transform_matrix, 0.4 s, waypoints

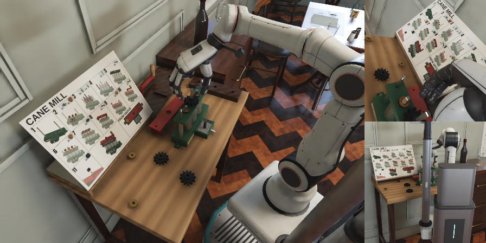R 508 98 196, -1 3 -100, 44 90 2, 66, tips 21 22 177, 34 110 178, 9 110 178, -14 57 92, -30 55 82. Camera -29 578 792, 53 -43 -73, -63 -78 0
matrix: -0.896 0.444 -0.009 0.508 0.444 0.896 0.027 0.098 0.020 0.020 -1.000 0.196; gripper: 0.066; thumb: 0.021 0.022 0.177; index: 0.034 0.110 0.178; middle: 0.009 0.110 0.178; ring: -0.014 0.057 0.092; little: -0.030 0.055 0.082

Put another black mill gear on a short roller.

matrix: -0.990 0.142 -0.024 0.443 0.141 0.990 0.022 0.173 0.027 0.019 -0.999 0.200; thumb: 0.022 0.022 0.176; ring: -0.014 0.057 0.094; little: -0.030 0.055 0.085
